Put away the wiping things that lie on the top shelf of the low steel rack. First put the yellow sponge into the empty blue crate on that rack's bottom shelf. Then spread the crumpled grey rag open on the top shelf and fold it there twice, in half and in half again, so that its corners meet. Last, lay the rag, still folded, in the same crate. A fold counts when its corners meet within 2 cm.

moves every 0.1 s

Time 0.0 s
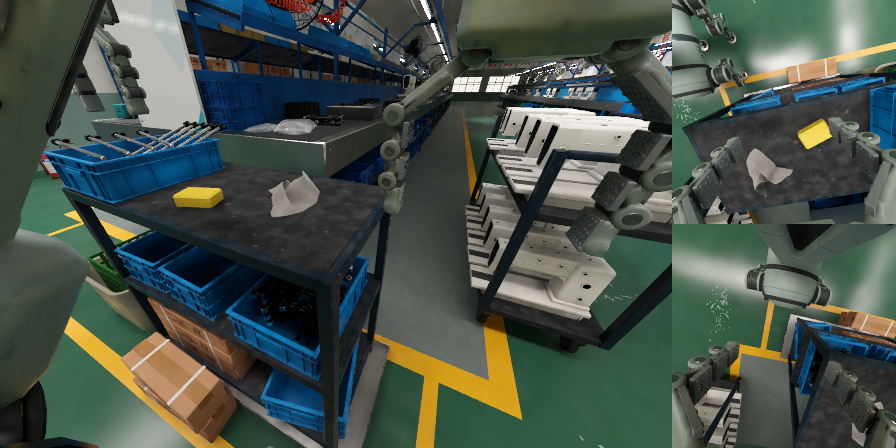C530 R524523284500600500410500544116e599477246 L410508346500600500410500544116e476462295

hold
L491501498497500502500
L476502495493501506500
L460503491488501511500
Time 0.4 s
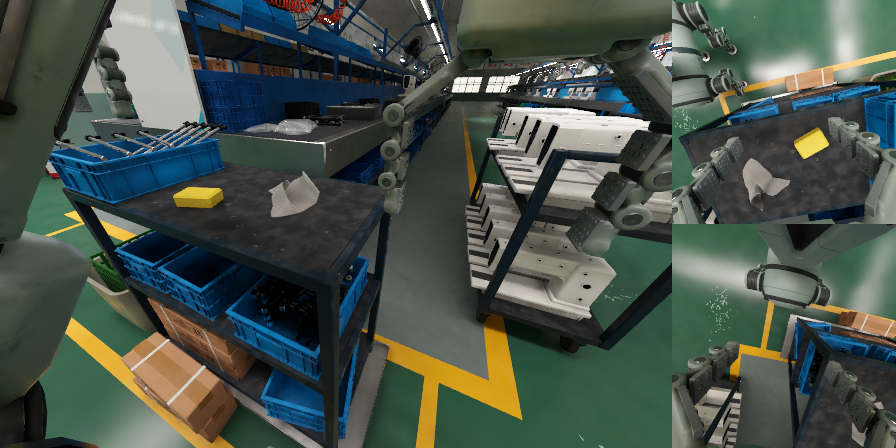C530 R524523284500600500410500544116e599477246 L402508345493599493410497544116e474463298

L447501485482501514500e479513525
L441497481478502516500e475516528
L440492478475502517500e476521530
L444484477472501517500e475525530
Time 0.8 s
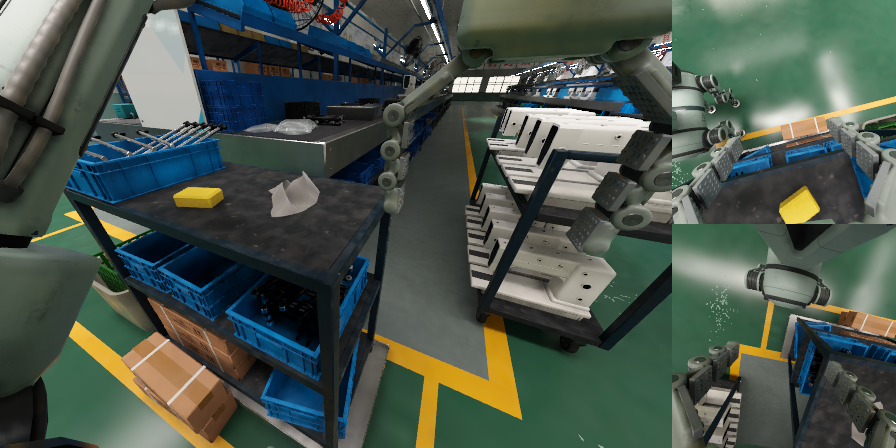C530 R524523284500600500410500544116e599477246 L377506336470587460413492548116e463471310

L448478477470500517500e475527529
L453472478469500516500
L460467480468499515500
L470465483468496513500
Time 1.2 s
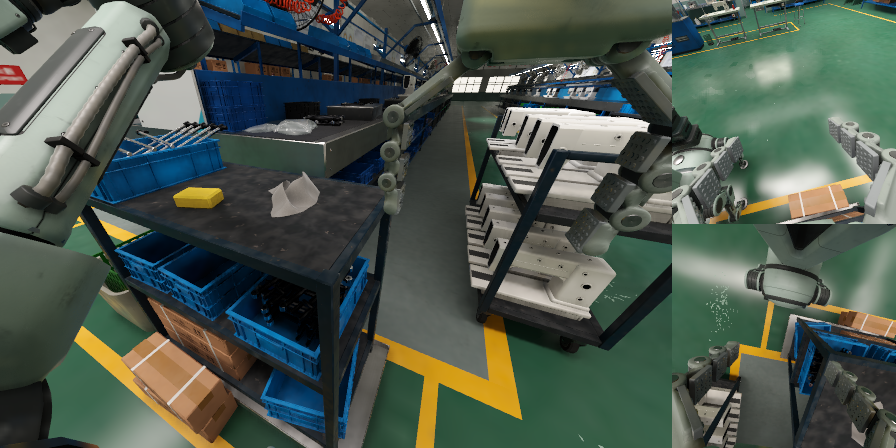C530 R524523284500600500410500544116e599477246 L357493327455550426413496550116e451483322

L479467485467494512500
L486469485467491511500e481534516
L494471486468489509500
L500473488469486508500
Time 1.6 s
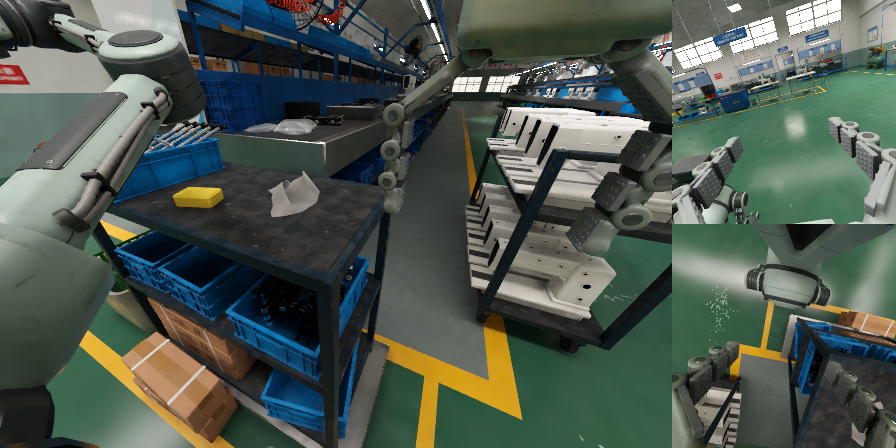C530 R524523284500600500410500544116e599477246 L352479321464503407407505536116e442498330

L507475491469484508500
L512477495470482508500
L517477498472480509500e482534506
L521479501474479509500e482531504
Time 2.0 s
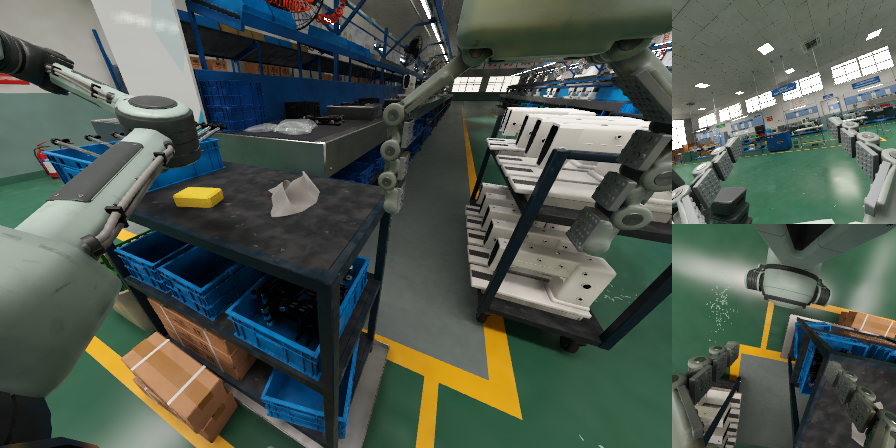C530 R524523284500600500410500544116e599477246 L358469319494459409400502506116e434514334

L524481504475478509500e485533502
L528484510476477510500e482535501
L530487514477475511500e479542498
L531491516479475512500e476548493
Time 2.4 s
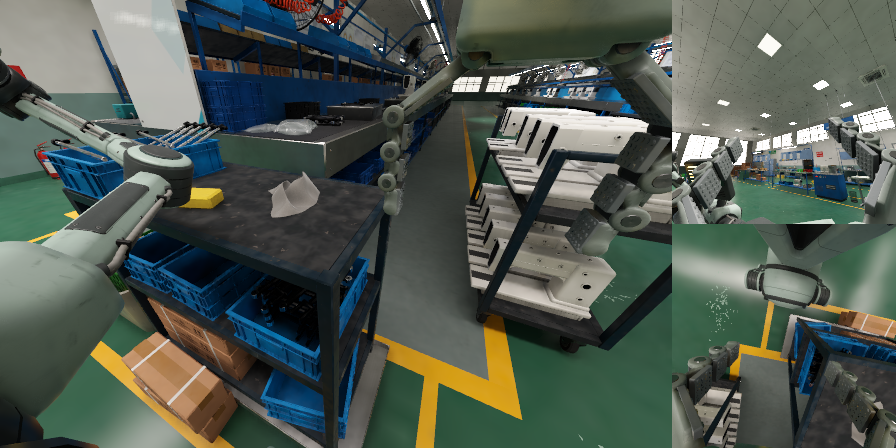C530 R524524284500600500410500544116e599478246 L371463324532432435406482472116e426531334

L533495519480475513500e477542491
L534500524481474514500e475540487
L534504526483474516500e474536484
L533509528484475517500e471534480
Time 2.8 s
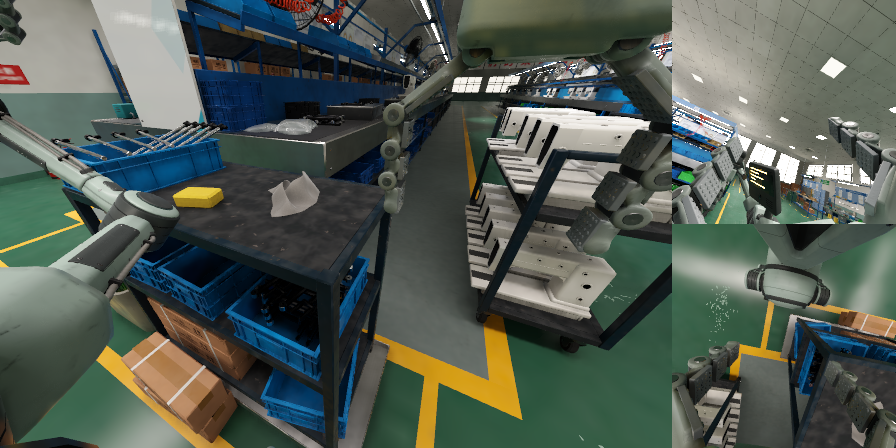C530 R524523284500600500410500544116e599477246 L386463334567430474430451448116e416548329

L532513529485475518500e472529479
L530518531486475519500e474523479
L527522532488475521500e471521475
L524526532489476522500e473516476
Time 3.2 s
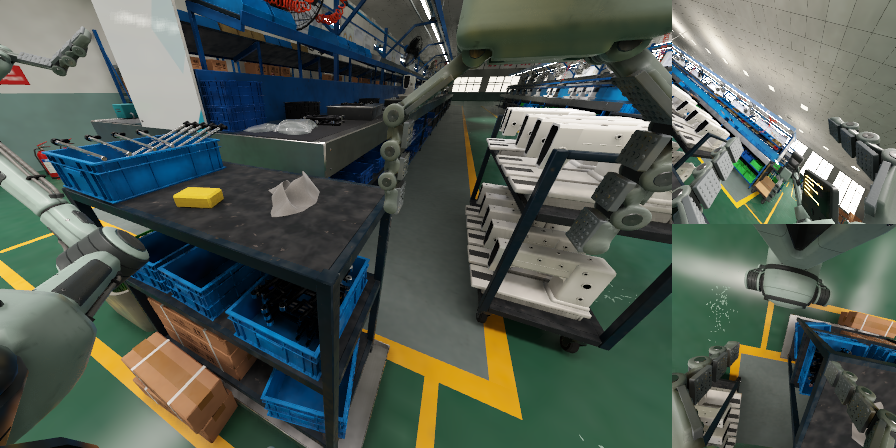C530 R524523284500600500410500544116e599477246 L399471349587454517471424441116e403559319

L520529531489477523500
L517532529491479523500e477508477
L513533527492481524500e476506476
L510534524493482524500e480502480
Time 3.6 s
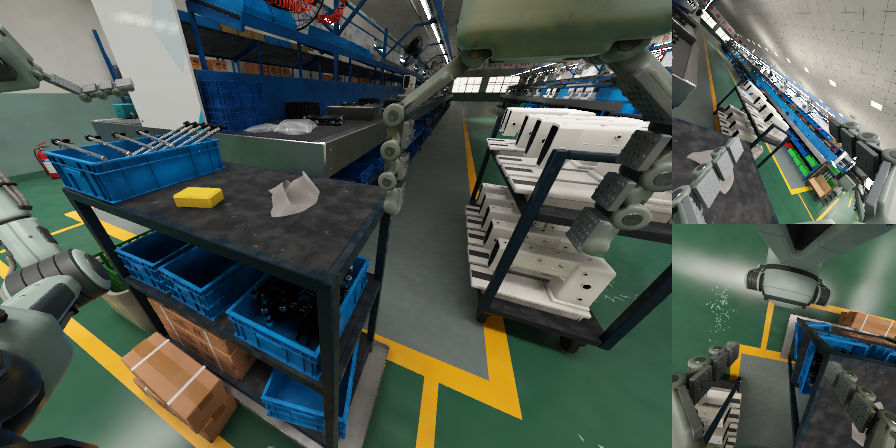C530 R524523284500600500410500544116e599477246 L407486361587491549519415450116e393563309

L508534521494483524500e485500485
L505533519494485525500e488498488
L502533518495486525500e488496489
L500532515496487525500
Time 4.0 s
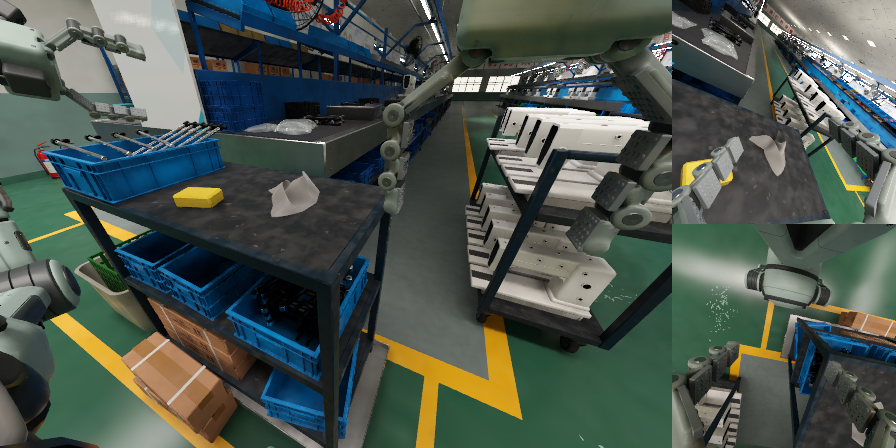C530 R524523284500600500410500544116e599477246 L409501370570526567560428466116e387563303

L499531513496489525500
L498530511496490525500
L497529509497491526500
L496527508497493527500
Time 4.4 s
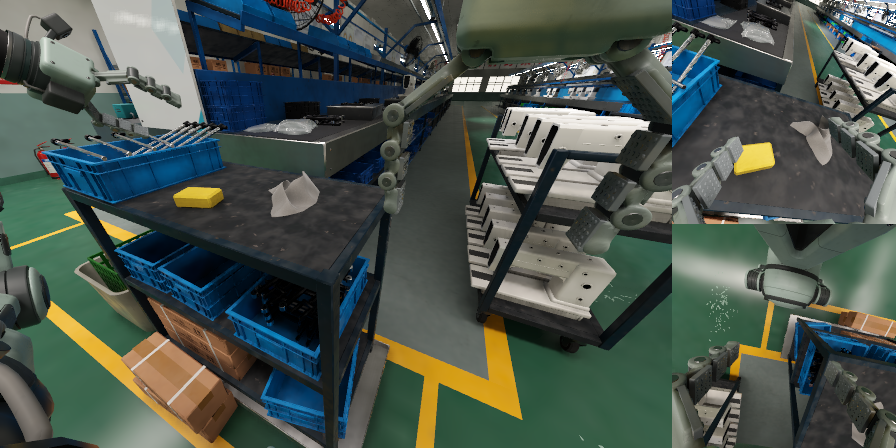C530 R524523284500600500410500544116e599477246 L408514375543552574588457480116e383562298

L496526506497494527500
L496523505498495525500
L497518504498496522500
L498513502499498517500
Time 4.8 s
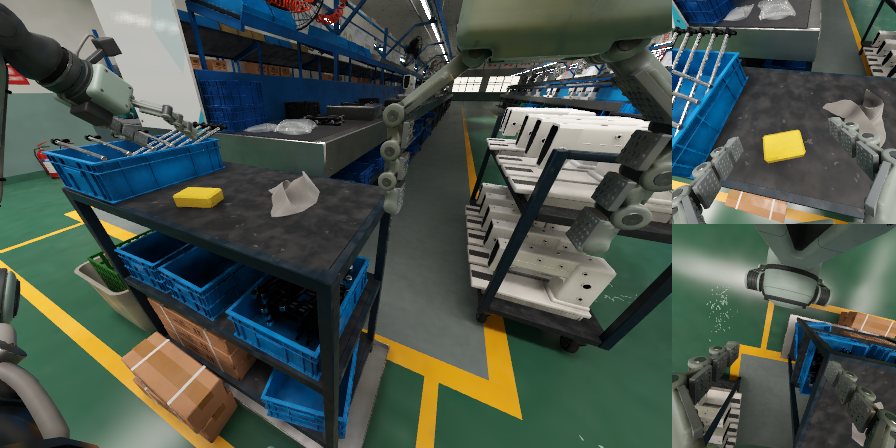C530 R524523284500600500410500544116e599477246 L406524377515566574599491487116e379558294

L499509501499499512500
L499505500499499507500
hold
hold
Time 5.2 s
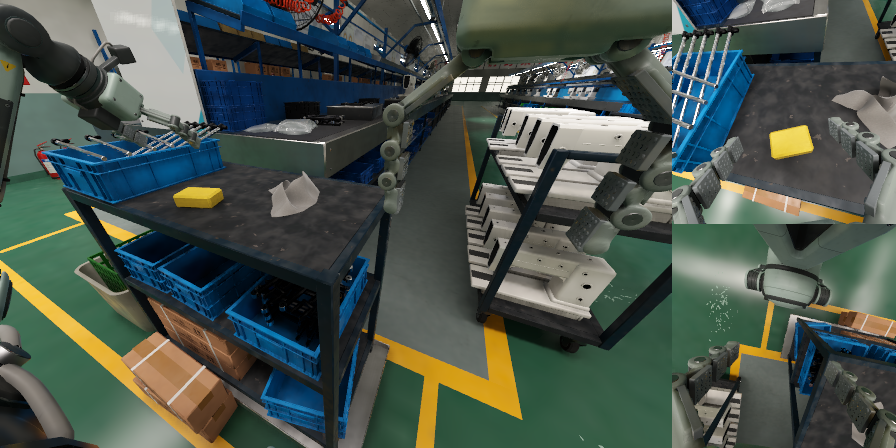C530 R524523284500600500410500544116e599477246 L406526377509567574599500488116e378557293

L500502501
L500510501
L499520501500499500500
L498530502500498500500
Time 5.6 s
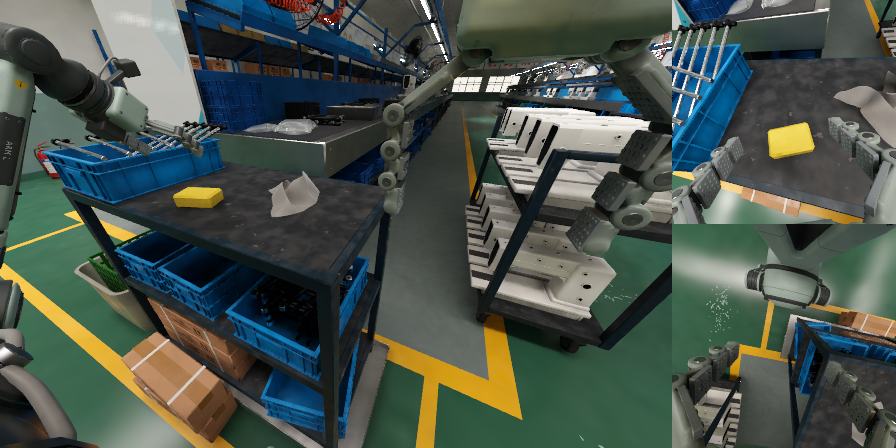C530 R524523284500600500410500544116e599477246 L406530377508567574599500489116e379561293

L498537503500498500500
L498539504500498500500
L498536504500498500500
L499529505
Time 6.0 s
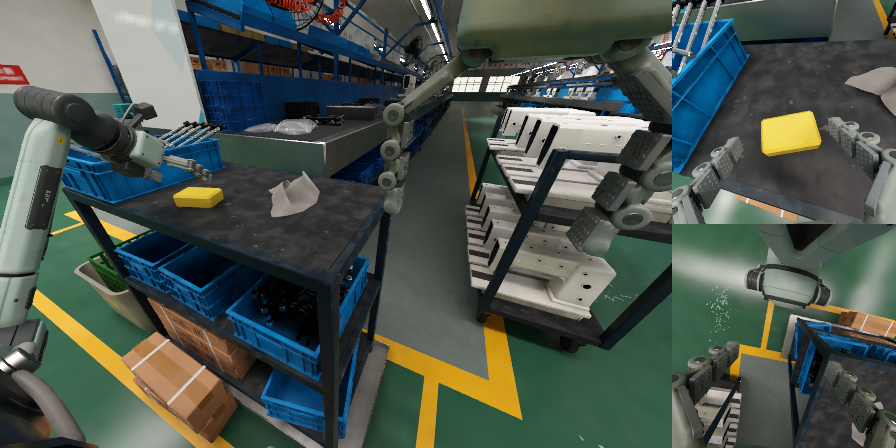C530 R524523284500600500410500544116e599477246 L405548379506567574600500492116e384576288

L500524507
L501521508
L501520509
L501518509
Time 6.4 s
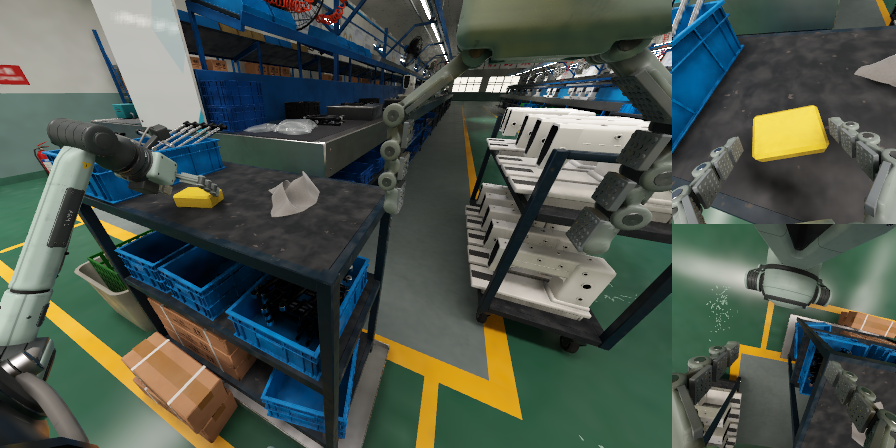C530 R524523284500600500410500544116e599477246 L405558383506567574600500492116e386581285

L500515507
L500508504
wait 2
L500500500500500500474
hold
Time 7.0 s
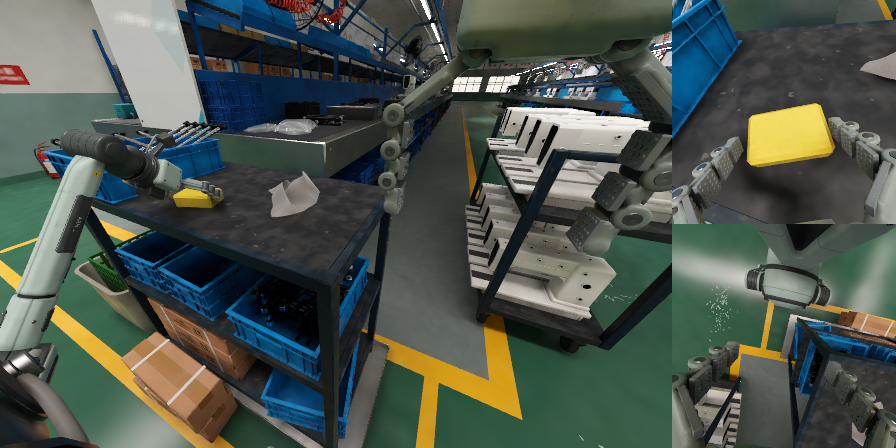C530 R524523284500600500410500544116e599477246 L405561385506567574600500492116e386583284

hold
hold
hold
hold
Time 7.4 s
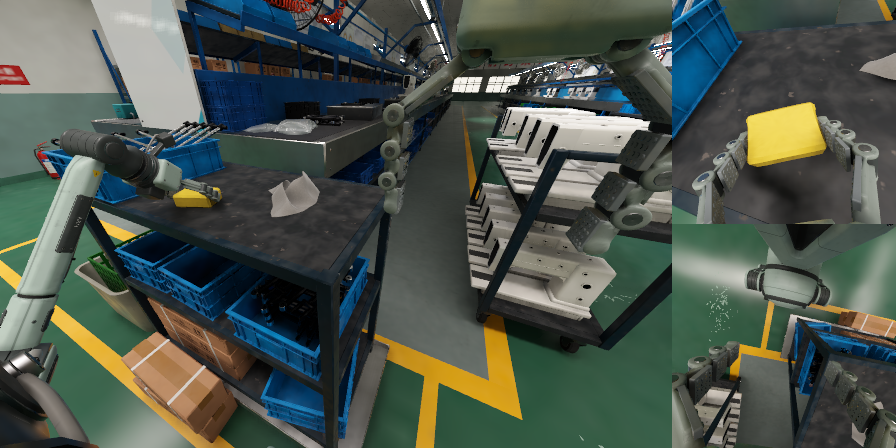C530 R524523284500600500410500544116e599477246 L405561385506567574600500492091e386583284

hold
hold
L498491495501500500497
L496481490503500500495
L494476485503501500500
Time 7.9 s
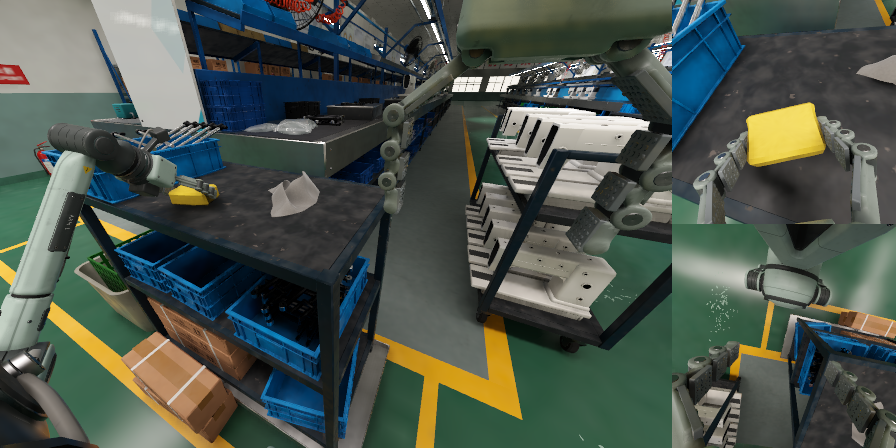C530 R524523284500600500410500544116e599477246 L404556382506565576600500492090e386582284

L491476481502502500500
L487482472501507499500
L484489462500511499500e499507487
L482494456499514499500e491503475
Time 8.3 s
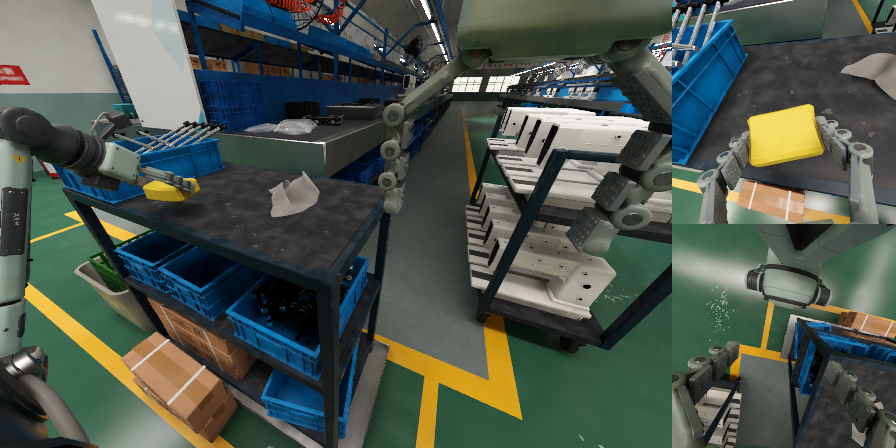C530 R524523284500600500410500544116e599477246 L399548370514563576598499482087e386584281

L481496454499515499500e484497467
L480497454498515499500e483494465
L481497455498515499500e483490465
L482496456498515499500e484488464
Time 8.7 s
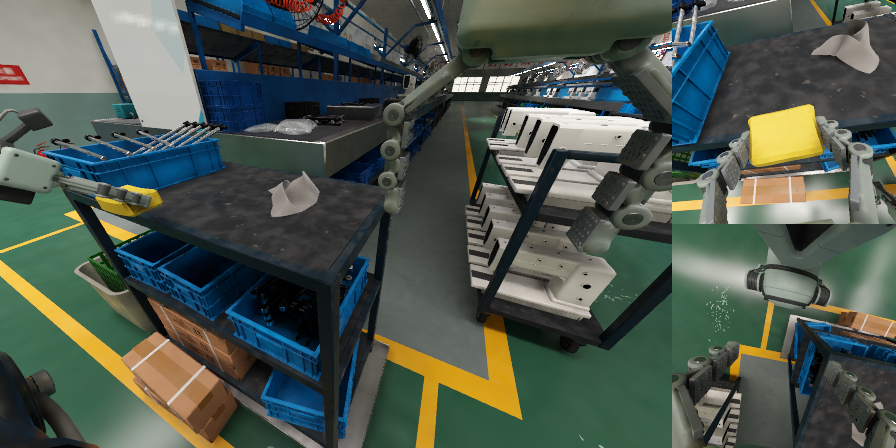C530 R524523284500600500410500544116e599477246 L390547349532564570592497460087e379582266

L483497458498514499500e485485464
L486497467498512500500e488486471
L490498478499508500500e492490480
L495499489e496494489
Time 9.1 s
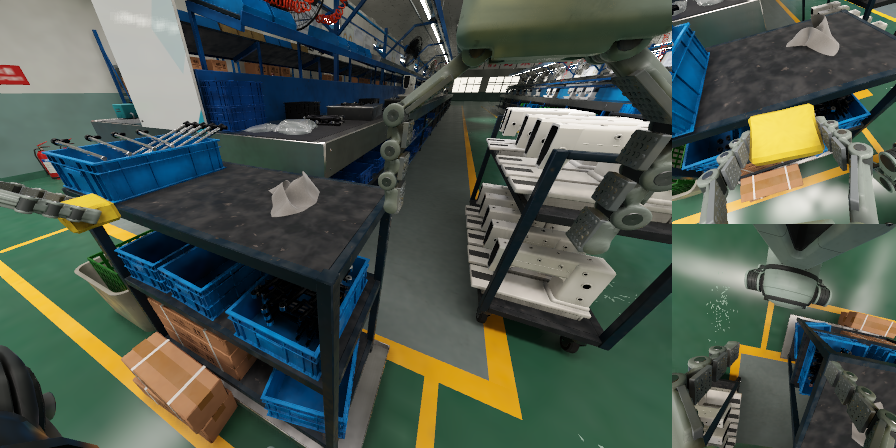C530 R524523284500600500410500544116e599477246 L384545334544564562583496444087e374577253

hold
hold
hold
hold
L500501500
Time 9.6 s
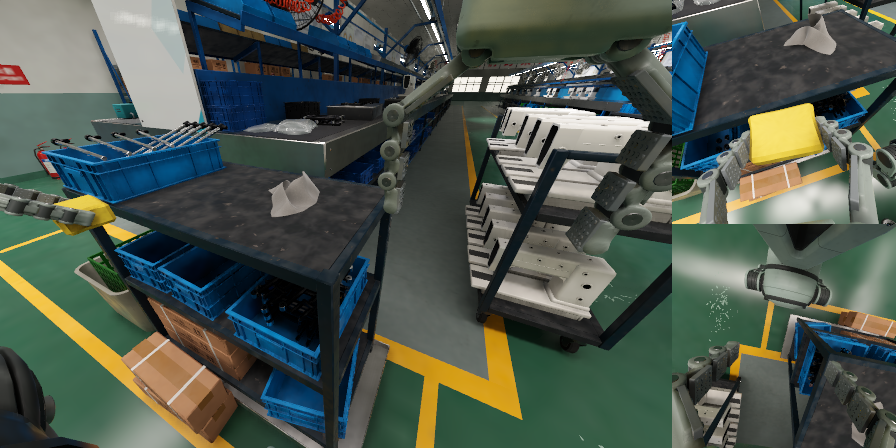C530 R524523284500600500410500544116e599477246 L383545334545565562583496444087e374576252

R500503500 L500503500
R500507500e500507500 L500507500e500507501
R500513500e500514500 L500513500e499513501
R500517500e500518500 L500517500e499517501
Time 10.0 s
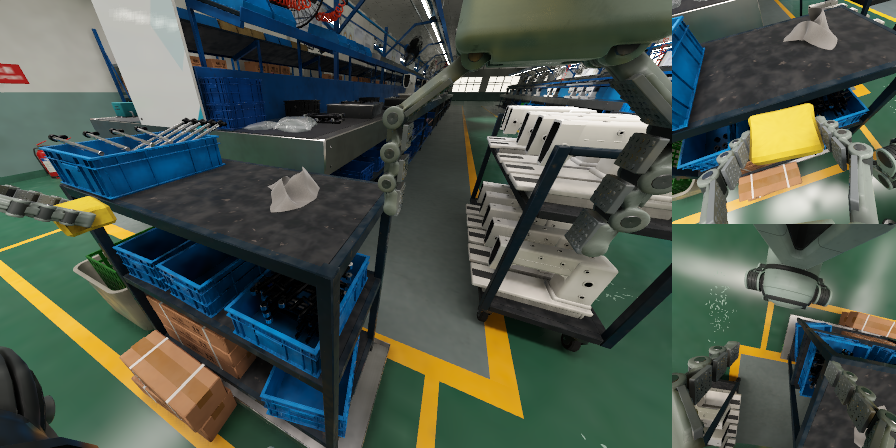C530 R524524284500600500410500544116e599476246 L383546334545565562583496444087e374576252

R500521500e500520500 L500520500e500520500
R500525500e501522501 L500525500e501523498
R500524500e501522501 L500525500e501523498
R500522500e501521500 L500522500e501521500
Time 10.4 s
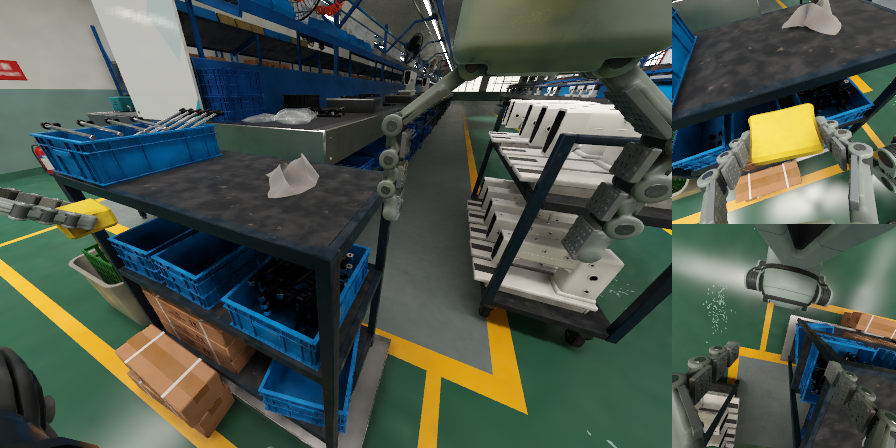C530 R524525284500600500410500544116e599477246 L383547334545565562583496444087e374576251

R500519500e500520500 L500519500e500519501
R500519500e500520500 L500519500e499519501
R500520500e500520500 L500520500e499519501
R500521500e500520500 L500520500e500520500
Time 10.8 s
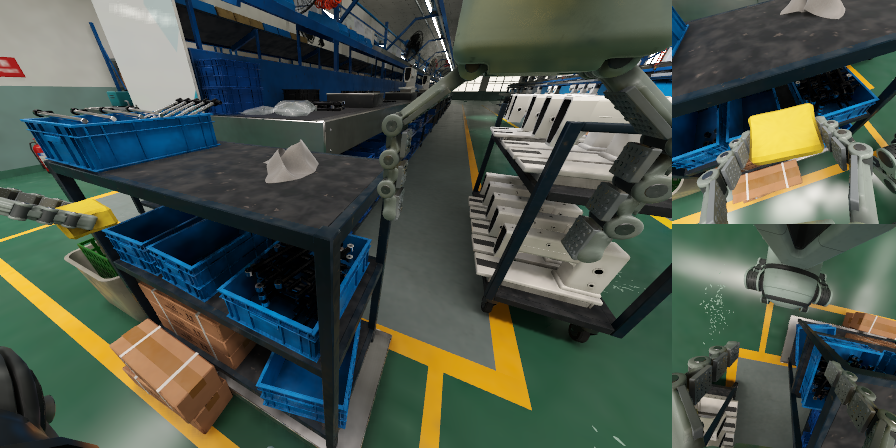C530 R524525284500600500410500544116e599477246 L383547334545565562583496444087e374576251

R500519500e500519500 L500519500e500519500
R500518500e500519500 L500518500e499518501
R500519500e500520500 L500519500e499519501
R500520500e500520500 L500520500e500520500
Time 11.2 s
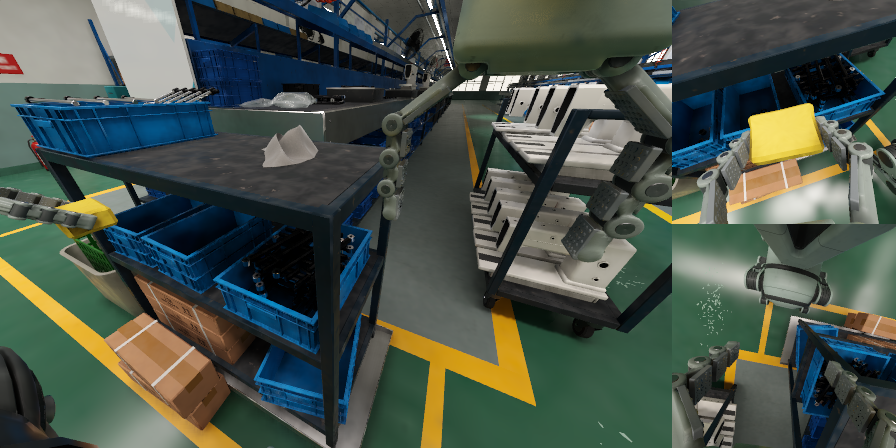C530 R524525284500600500410500544116e599477246 L383547334545565562583496444087e374576251

R500520500e500520500 L500521500e500520500
R500520500e500520500 L500520500e500520500
R500521500e500520500 L500520500e500520500
R500519500e500520500 L500519500e499519501
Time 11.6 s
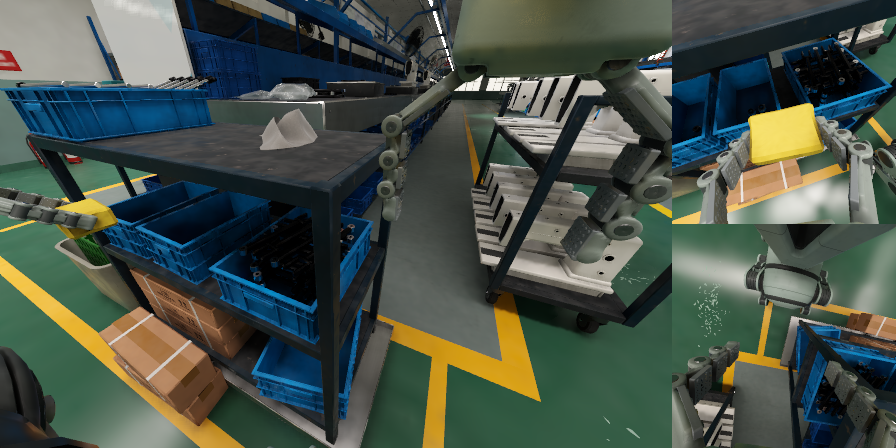C530 R524525284500600500410500544116e599477246 L383547334545565562583496444087e374576251

R500519500e500520500 L500520500e499520501
R500521500e500520500 L500520500e500520500
R500521500e500520500 L500520500e500519500
R500517500e500519499 L500518500e499518501
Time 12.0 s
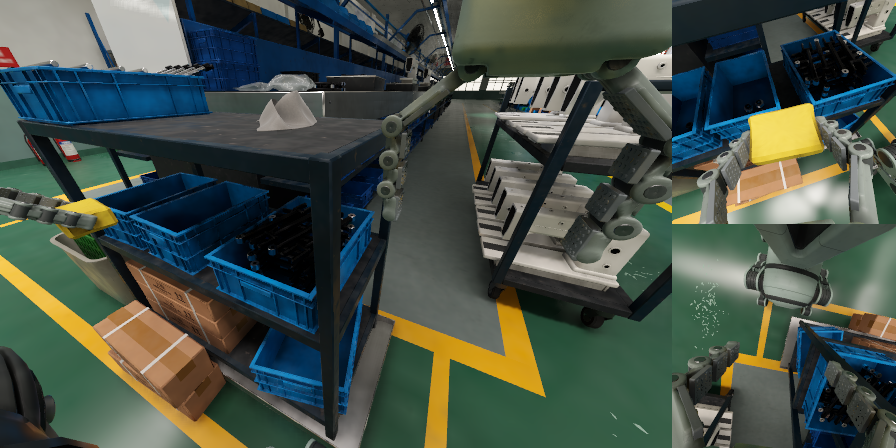C530 R524525284500600500410500544116e599477246 L383547334545565562583496444087e374576251

R500512500e499517499 L500513500e498515503
R500507500e499510499 L500507500e498509503
hold
hold
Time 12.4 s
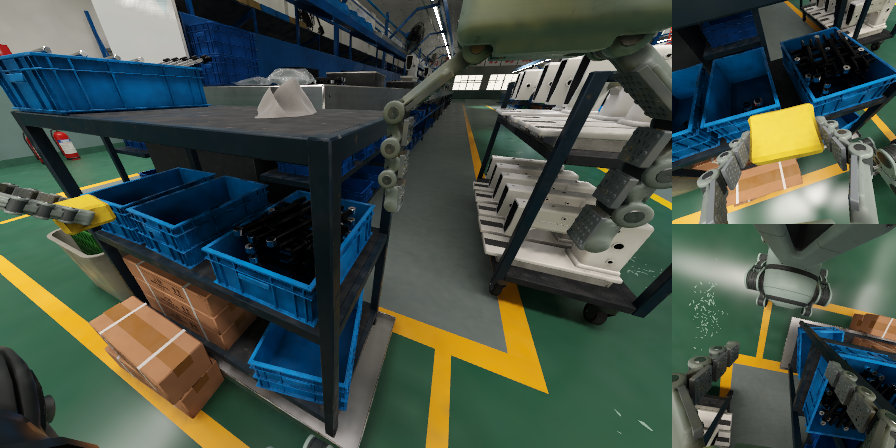C530 R524523284500600500410500544116e599477246 L383545334545565562583496444087e373576252

hold
hold
hold
L504511498497502502500e498497489
L508524496495503505500e497495476
